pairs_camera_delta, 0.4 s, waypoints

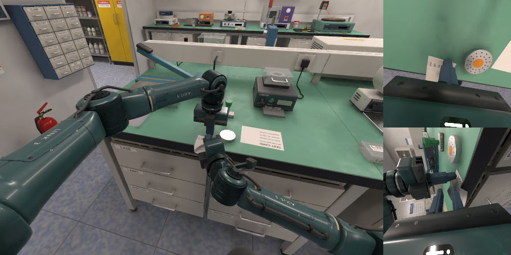R 57 46 545, -10 -38 92, 21 90 39, 20. L 67 32 616, 1 79 62, 97 15 -21, 0. Head 15 38. Camera 1267, 0 -79 -61

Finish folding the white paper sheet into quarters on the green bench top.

R: position x=+0 y=-1 z=+8 rotation rx=-2.3 ry=+1.4 rz=-0.9 | L: position x=+0 y=+7 z=+4 rotation rx=-0.3 ry=+0.0 rz=-0.1
